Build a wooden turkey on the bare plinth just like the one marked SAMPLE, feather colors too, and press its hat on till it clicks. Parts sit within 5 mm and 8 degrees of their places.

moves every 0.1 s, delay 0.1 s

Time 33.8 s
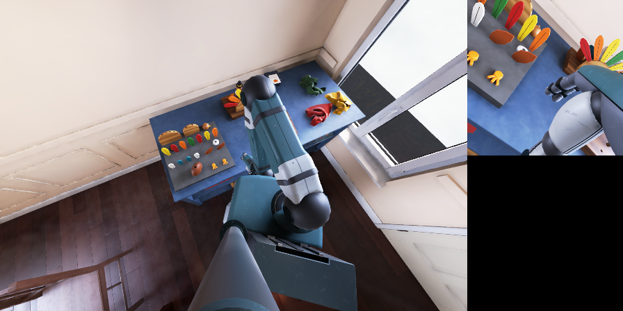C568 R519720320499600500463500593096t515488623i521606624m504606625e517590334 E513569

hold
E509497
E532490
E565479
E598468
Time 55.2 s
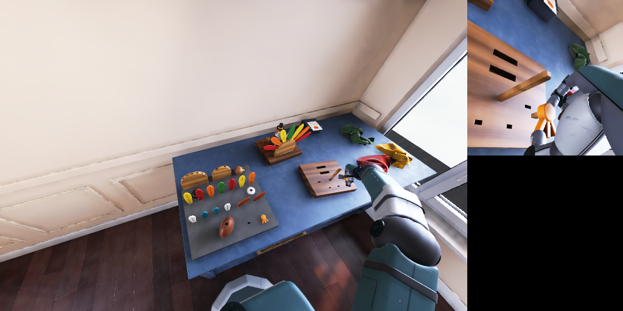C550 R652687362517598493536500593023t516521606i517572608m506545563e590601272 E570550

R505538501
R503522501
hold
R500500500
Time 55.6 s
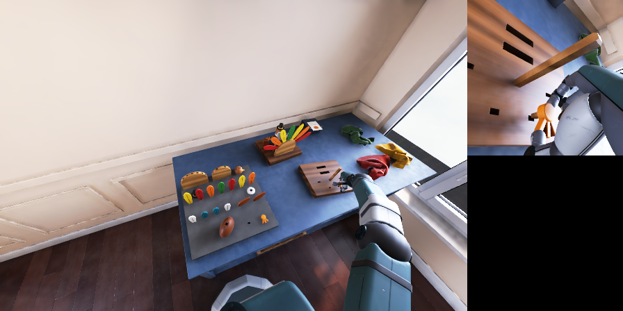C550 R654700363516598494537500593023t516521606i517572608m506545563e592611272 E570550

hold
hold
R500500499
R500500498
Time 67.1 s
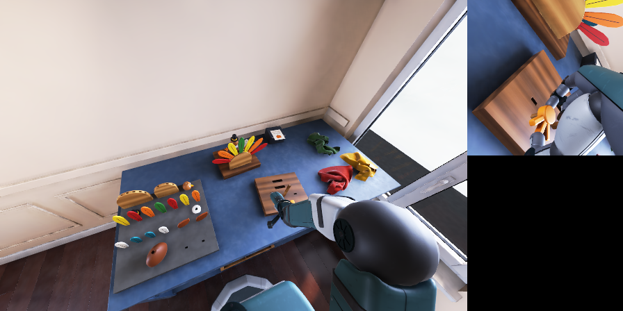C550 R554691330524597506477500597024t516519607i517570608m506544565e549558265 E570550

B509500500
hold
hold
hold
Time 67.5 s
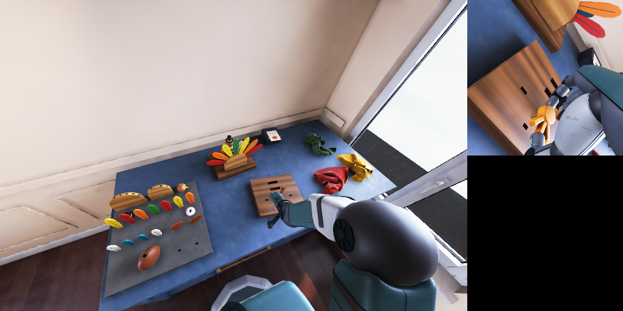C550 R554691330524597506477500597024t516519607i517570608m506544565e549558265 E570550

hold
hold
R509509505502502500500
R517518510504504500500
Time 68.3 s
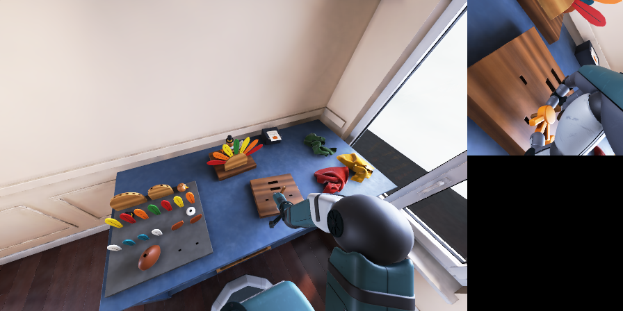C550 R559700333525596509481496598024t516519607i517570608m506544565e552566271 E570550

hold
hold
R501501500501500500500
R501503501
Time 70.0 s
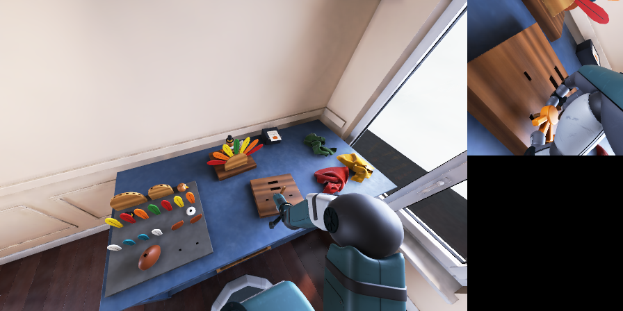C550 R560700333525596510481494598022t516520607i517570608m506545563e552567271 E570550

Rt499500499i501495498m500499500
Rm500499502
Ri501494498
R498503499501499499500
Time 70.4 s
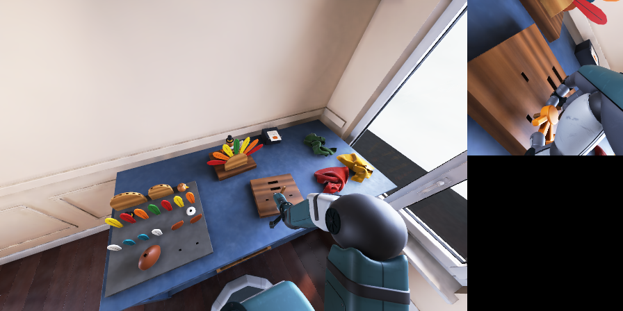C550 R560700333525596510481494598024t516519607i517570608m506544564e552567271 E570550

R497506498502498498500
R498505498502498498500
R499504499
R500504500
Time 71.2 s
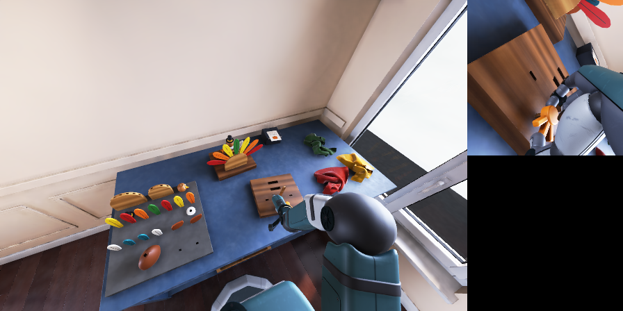C550 R559704333527596513479493597024t515518607i517570608m506544564e552570274 E570550

hold
hold
hold
R501503502501501501500
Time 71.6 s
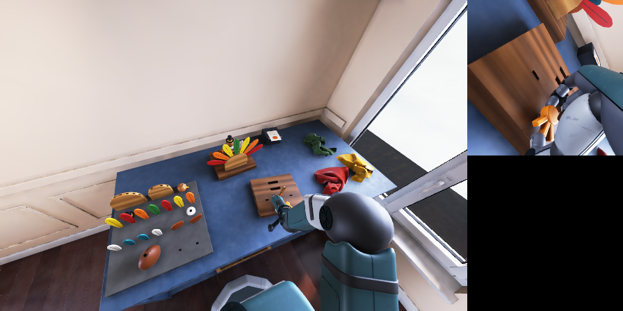C550 R559704333527596513479493597024t515518607i517570608m506544564e552570274 E570550

R502506503501502502500
R501507503501502501500
R501507502t501503499i501494498
Rt501504500m500501499
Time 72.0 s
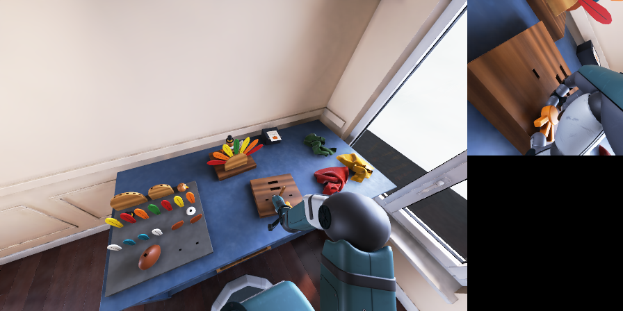C550 R559706334525596513481491598023t515519606i517570607m506544564e552572276 E570550

Rt502505499i501493498
R500507503
Rt502506499i501491497m500500499
Rt501504500i501493498
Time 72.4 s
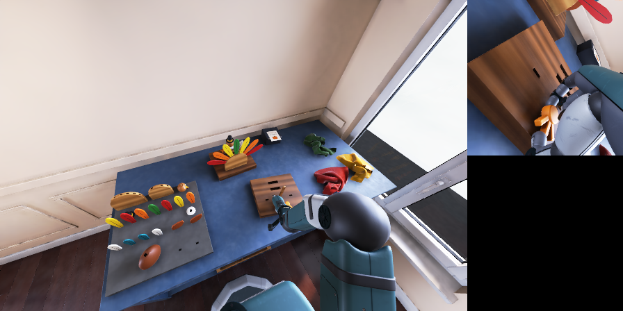C550 R559706334525596513481492598023t515520606i517570608m506545564e552572276 E570550

Rt500501500i500498499
Rt500499500i500501500m500500501
Rt499497501i500503500
Rt500494504i500505500
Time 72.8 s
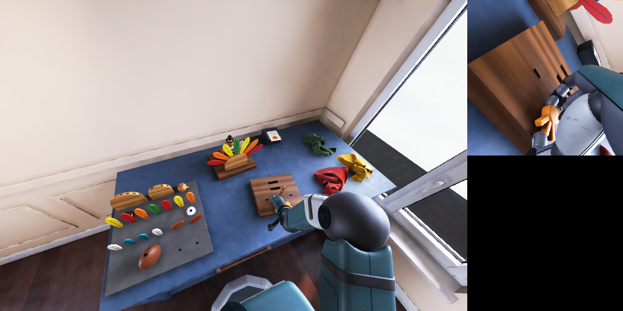C550 R559706334525596513481492598024t514519606i517571608m506545563e552572276 E570550

Rt500492506i498509501m500499505
Rt501491507i499506501m500500506
Rt500491507m500500506
Rt499491507m500500505
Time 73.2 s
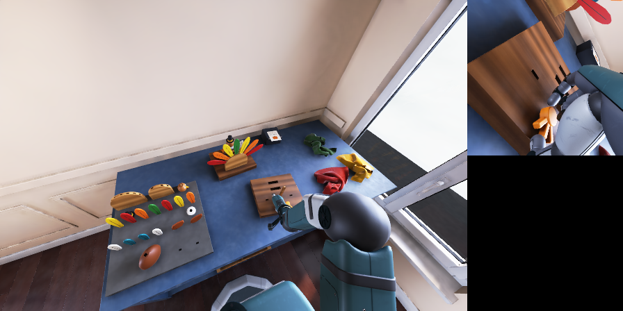C550 R560705334525596513481492598031t515516608i516579609m506544569e552572275 E570550

Rt498490507m500499504
R501509499t499489506m500499503
R501501499t499489506i499500500
R500491499501500500500t499488505m500500501
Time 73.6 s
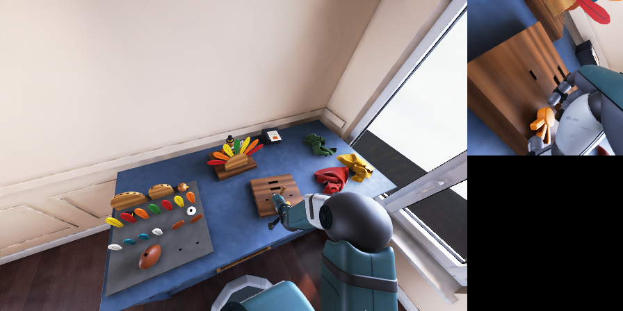C550 R560704334526596513481492598032t515514611i516579609m506544573e553570274 E570550

R499476500t501496500
R498461499t502506496
R498454498t501509495
R499451500t500507496
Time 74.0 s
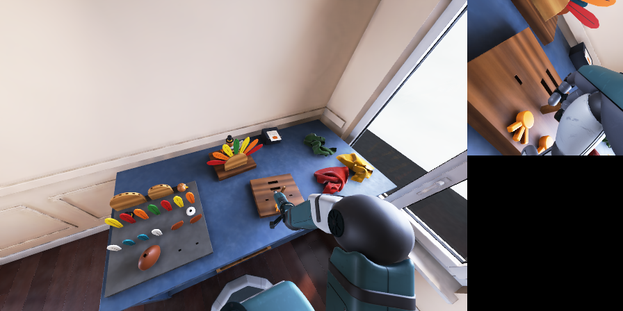C550 R560692334525596514481491598037t516509612i516579609m506544574e551559266 E570550

R500450501t500504497
R501454500
R501472500
R501491500
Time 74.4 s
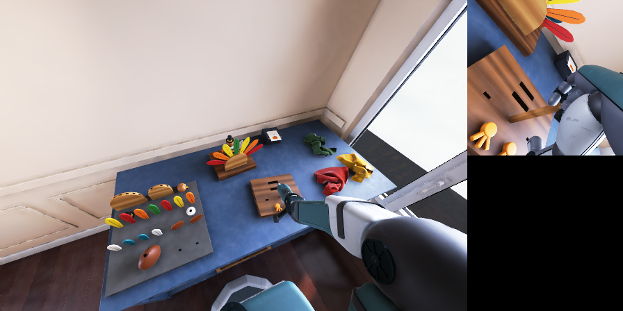C550 R559672334525596514481490598032t516515608i516579609m506544574e549548253 E570550

hold
hold
hold
hold
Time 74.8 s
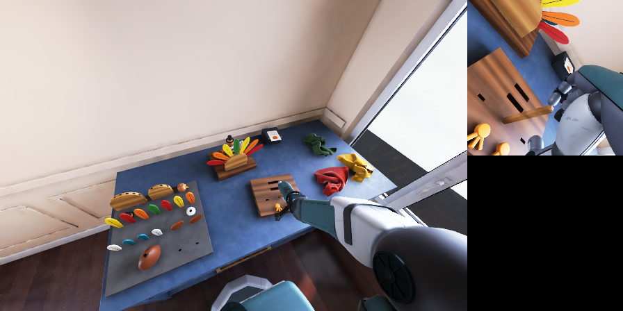C550 R560672334525596514481491598032t516515608i516579609m506544574e549548253 E570550

R500500500t500499501i500501502m500500501
Rt501495507i500507509m500501511
Rt502487514i502516515m499511533
Rt498479514i503520513m498539547
Rt499479507i505515506m498559538
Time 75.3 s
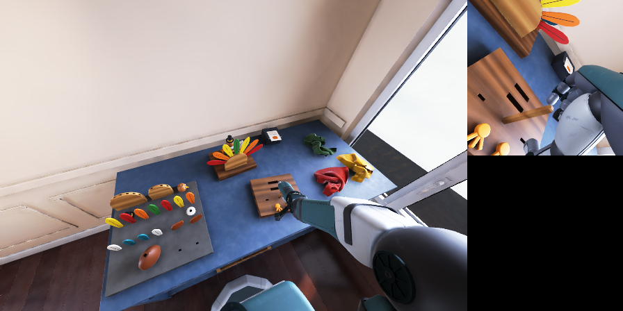C550 R560672334525596514481491598049t517506619i516592622m505547597e549548253 E570550

Rt499487501i503506501m499552518
Rt500494499i503503499m500525502
Rm500510499
hold
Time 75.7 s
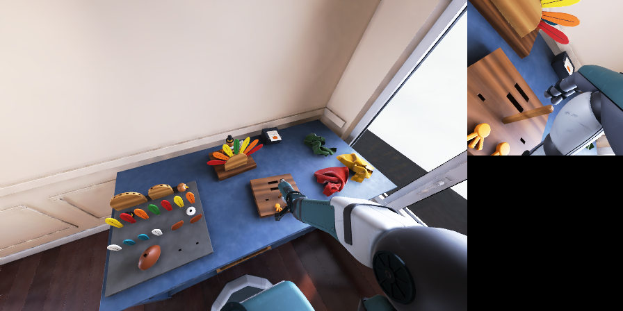C550 R560672334525596514481491598096t515489623i520601626m504603625e549548253 E570550

hold
R485494494500495498500t500511501i500493500m500489500
R468489487500489496500i500491500m500488500
R455492482501484494500t500509501i500491500m500488500
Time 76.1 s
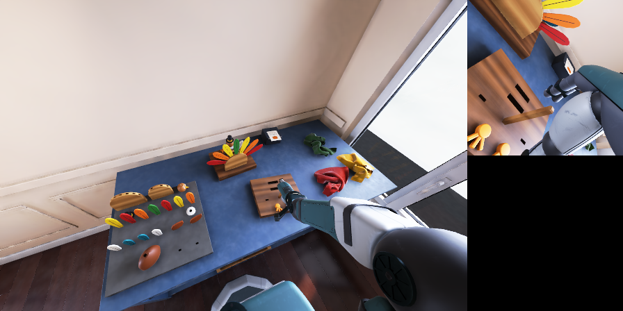C550 R555670332526595515476491597090t515494624i521598626m504600625e546545250 E570550

R449500481502481493500t500505500i500498499
R447506481502479492500i500501500m500499500
R446508480503478491500t500509500i500496500m500498500
R446510477504477491500t500503500i500498500
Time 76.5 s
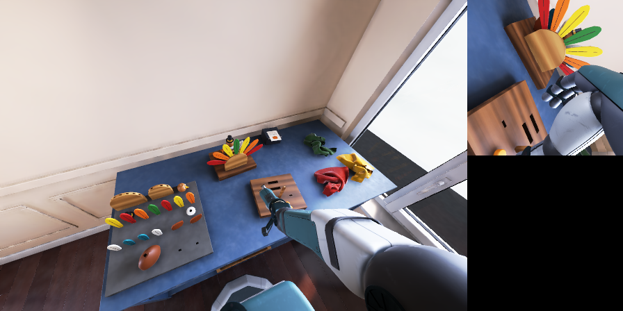C550 R535670324532591526449493585077t515501624i521593626m504592625e538544247 E570550

R447511475504477491500t500508500i500494500m500496500
R447511476504478492500t500497500i500501500m500500501
R447510477504478493500m500501500
R447509479504480494500
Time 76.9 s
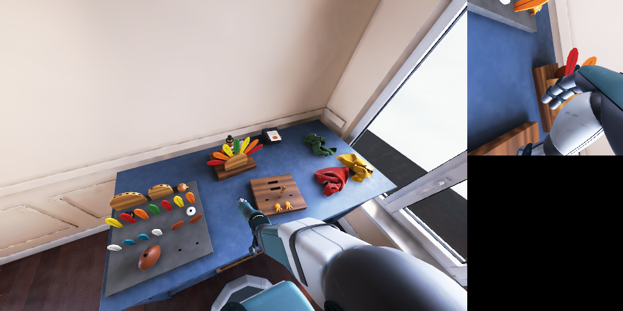C550 R513674315532585543423497563069t515506625i521589626m504590626e528546248 E570550

R450507482503482496500
R468504488501489498500
R487502495
R496501498
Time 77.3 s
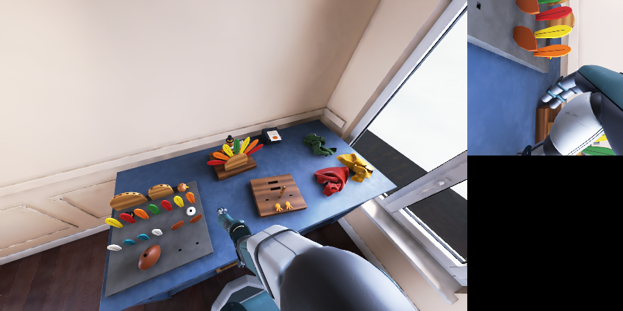C550 R498676310527581552411500546074t515503625i521591626m504591625e522547248 E570550

hold
hold
hold
hold
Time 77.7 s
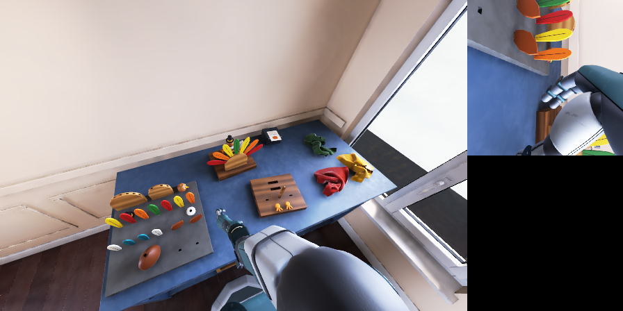C550 R497676309526582552411500546074t515502625i521591626m504591625e522547248 E570550

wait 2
B498500500
B491500500
B480500500
R498499499 B470500501
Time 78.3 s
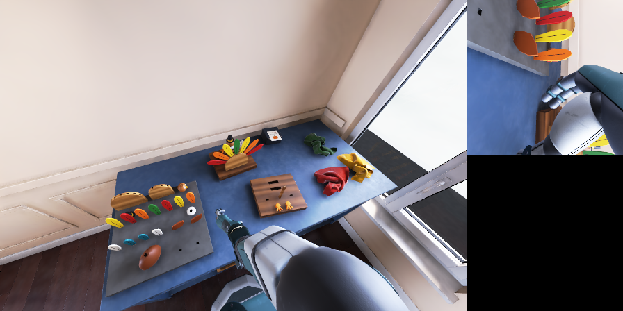C550 R496676309526582552411499546074t515502625i521591626m504591625e519547247 E570550

B461500502
B452500502
B445500502
B439500503
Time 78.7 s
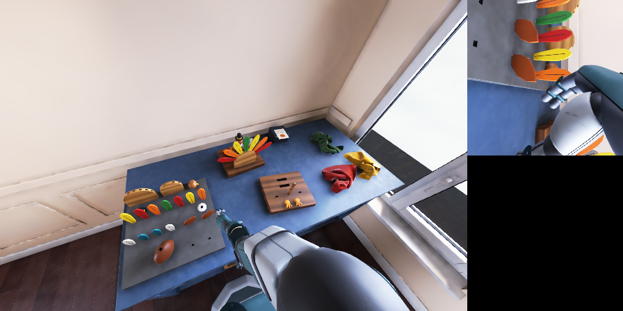C550 R496676309526582552411499546074t515502625i521591626m504591625e518547246 E570550

B435500503
B433500502
B432500503
B433500503
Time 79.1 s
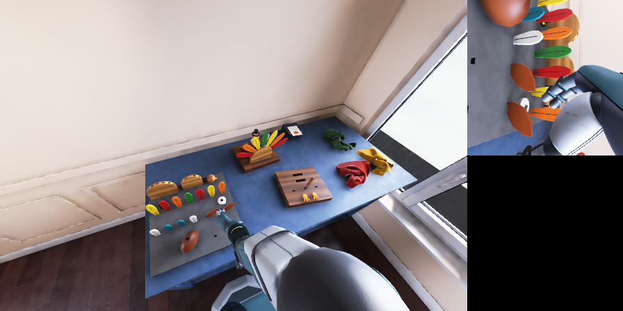C550 R497676309526582552411499546074t515502625i521591626m504591625e518547246 E570550

B435500503
B439500502
B445500502
B452500502
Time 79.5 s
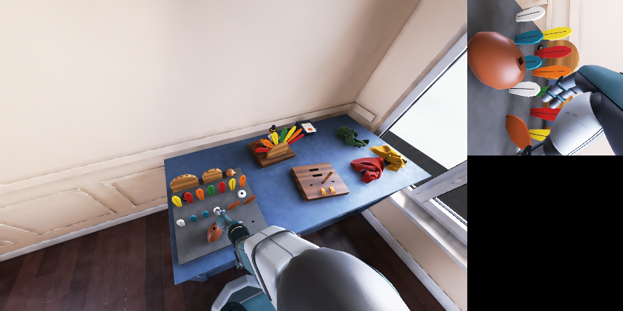C550 R497676309526581552411500546074t515502625i521591626m504591625e522547248 E570550

B460500502
B469500501
B480500501
B490500500
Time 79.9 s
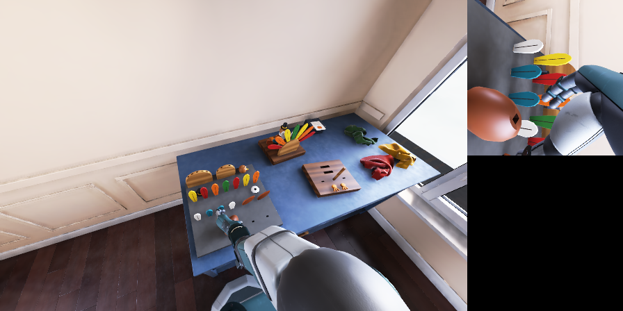C550 R497676309526581552411500546074t515502625i521591626m504591625e522547247 E570550

hold
hold
hold
hold
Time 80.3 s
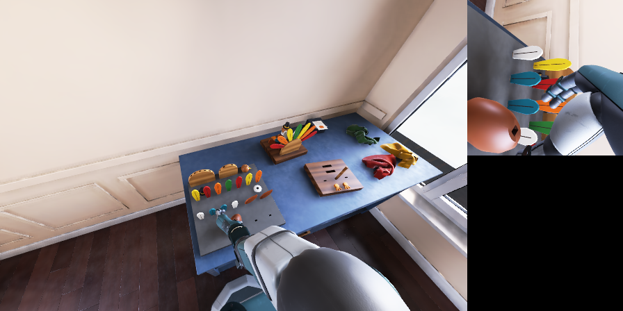C550 R497676309526582552411499546074t515502625i521591626m504591625e521547247 E570550

R506521497500501500500
R511541496500502500500
R508547498
R503541499
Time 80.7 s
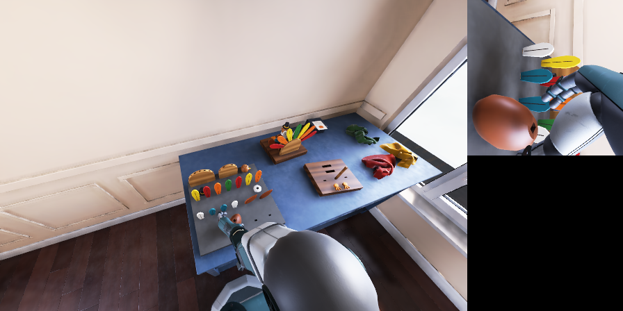C550 R499687308527582551412500547074t515502625i521591626m504591625e518557259 E570550

R501524499
hold
R500500500
hold
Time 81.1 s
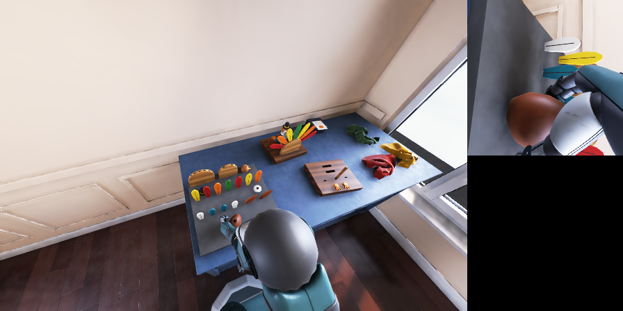C550 R500696308527581551412500547074t515502625i521591626m504591625e516563263 E570550

Rt500505500i500496500m500494500
Rt500511500i500490500m500488500
Rt500511500i500489500m500488500
Rt500510500i500490500m500488500
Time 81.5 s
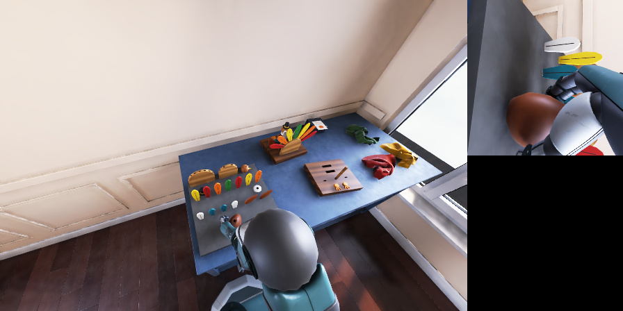C550 R500696308527581551412500547060t515509625i521584626m504583625e516563263 E570550

Rt500505500i500489500m500489500
Rt500502500i500499500m500500499
Rt500509499i500497499m500500499
Rt501517498i500495499m500499499
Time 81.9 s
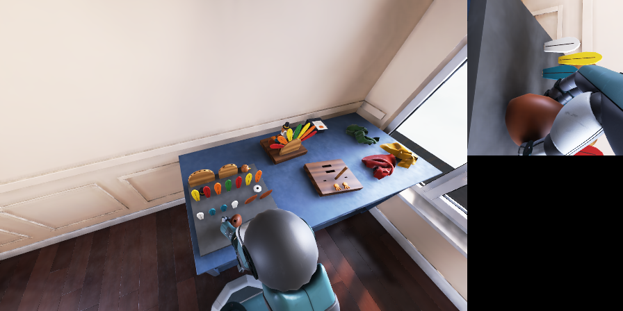C550 R500696308527581551412500547053t515510625i521579626m504578625e516563263 E570550

R501498500i500492499m500496499
R505488503500502500500t501517498i500489499m500493499
R512478507500504500500i500488499m500492499
R526477513500507500500
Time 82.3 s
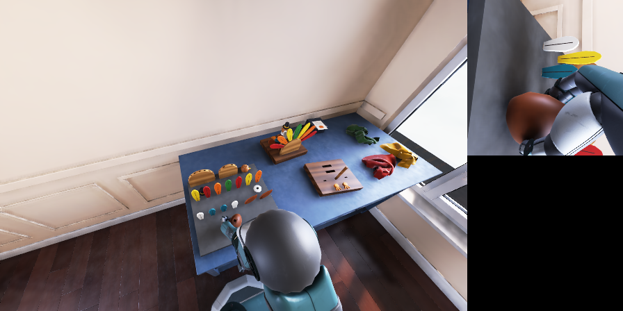C550 R501693309528582551413500549051t516513624i521579626m504579625e519559260 E570550

R539479519500511500500
R546483524500513500500
R549485526500513500500
R551485525500513499500
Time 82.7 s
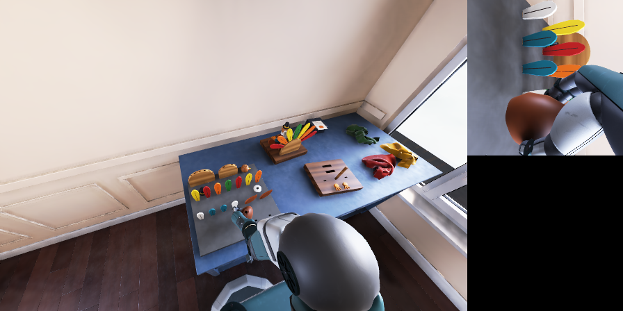C550 R518685317535582545422499562051t516513624i521579626m504578626e530553258 E570550

R552484524500513499500
R552485523500512500500
R552486524501512500500
R552488525500511499500
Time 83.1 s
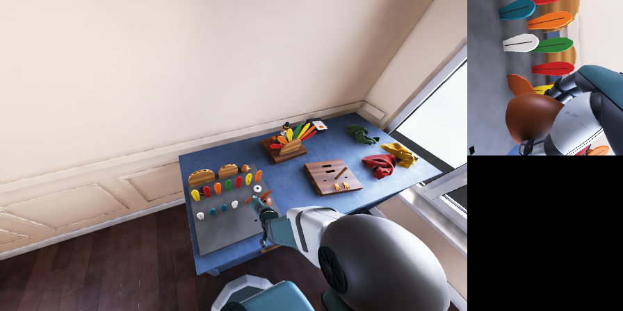C550 R539678327543582538434500576051t516513625i521579626m504578626e541551257 E570550

R553489525500511499500
R552488524500511500500
R552487523500510500500
R552485522501509499500
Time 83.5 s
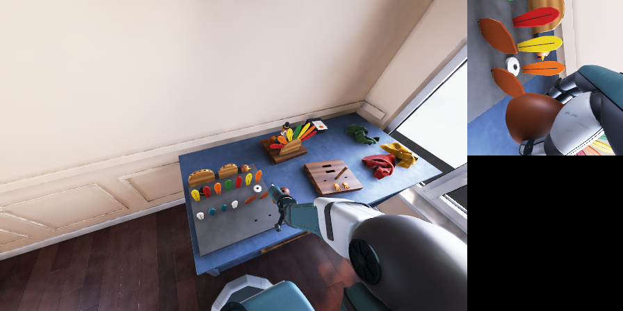C550 R560673338549582530448500585051t516513625i521579626m504578626e549551257 E570550

R551484521501509499500
R550484522500509500500
R549484524500508500500
R549485525500507499500
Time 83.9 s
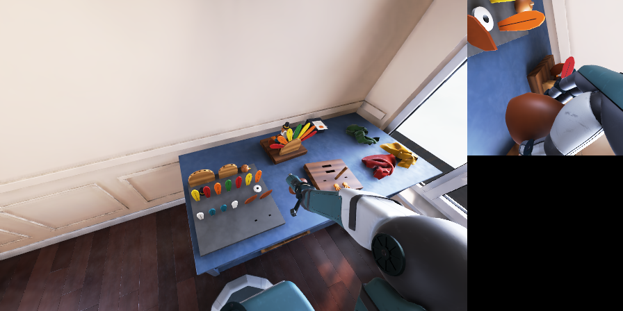C550 R582667347553582523459500591051t516513625i521579626m504578626e557553258 E570550

R550487525500507499500
R550488525501507500500
R550490523501507500500
R549489523501506499500
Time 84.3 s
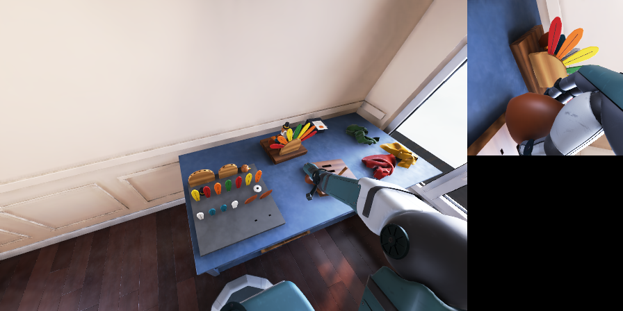C550 R603662358555582517469500595051t516513625i521579626m504578626e565559261 E570550

R549488524501506499500
R549487523500506500500
R550487521500505500500
R549486521501505499500
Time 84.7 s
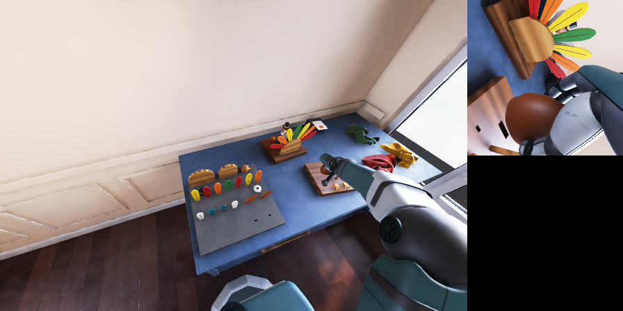C550 R624657368556582512478501598051t516513625i522579626m504578626e573568266 E570550

R544487520501504499500
R527492513
R509497504
R501498500
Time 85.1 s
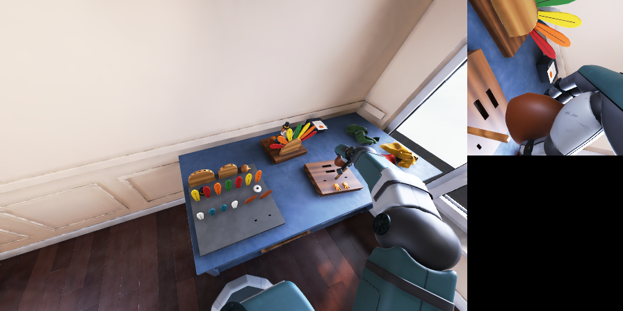C550 R639653375557582509483501599051t516513625i522579626m504578626e578576269 E570550

hold
hold
hold
hold
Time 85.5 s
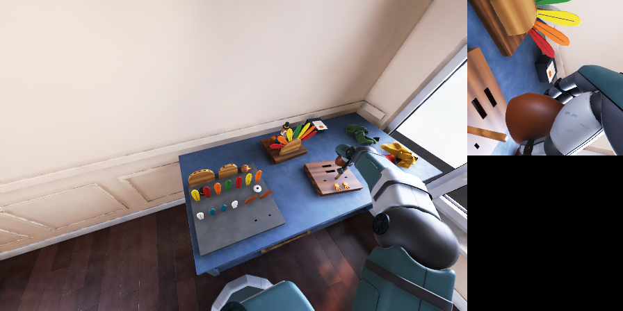C550 R639653375558581510483500599051t516513625i522579626m504578626e578576269 E570550

hold
R499499501
hold
hold
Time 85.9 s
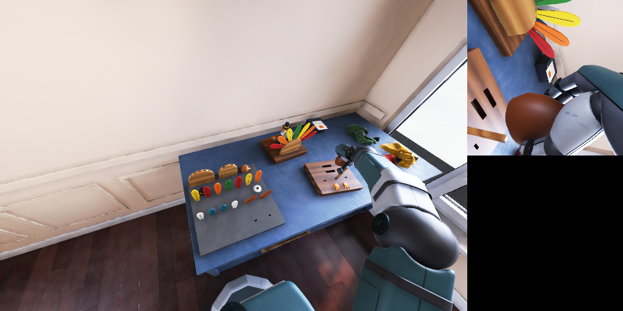C550 R639653375558581510483500598051t516513625i522579626m504578626e578576269 E570550

R500499499
hold
B504500500
B516500498
B528500495
